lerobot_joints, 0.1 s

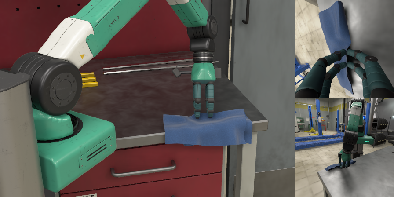R joints 7 57 80 -16 63 -28, 548 -120 899, -35 -21 -91, 77 48 -41, 0, tips 19 -3 146, 18 12 145, -18 13 145, -18 -2 145. Torso joints 858. Camera -613 -727 1533, 75 52 -41, 56 -83 -3
{"j1.pos": 6.6, "j2.pos": 57.3, "j3.pos": 80.3, "j4.pos": -16.5, "j5.pos": 62.6, "j6.pos": -28.4, "grip.pos": 0, "thumb_x.pos": 18.6, "thumb_y.pos": -2.9, "thumb_z.pos": 145.8, "index_x.pos": 18.4, "index_y.pos": 12.3, "index_z.pos": 145.1, "middle_x.pos": -18.4, "middle_y.pos": 12.8, "middle_z.pos": 145.4, "ring_x.pos": -18.4, "ring_y.pos": -2.3, "ring_z.pos": 144.7, "t1.pos": 858.0}

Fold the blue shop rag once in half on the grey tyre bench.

{"j1.pos": 6.3, "j2.pos": 56.8, "j3.pos": 81.6, "j4.pos": -18.0, "j5.pos": 61.2, "j6.pos": -30.6, "grip.pos": 0, "thumb_x.pos": 18.5, "thumb_y.pos": 19.7, "thumb_z.pos": 132.0, "index_x.pos": 18.4, "index_y.pos": -19.5, "index_z.pos": 126.4, "middle_x.pos": -18.4, "middle_y.pos": -19.3, "middle_z.pos": 126.8, "ring_x.pos": -18.4, "ring_y.pos": 27.6, "ring_z.pos": 124.0, "t1.pos": 858.0}
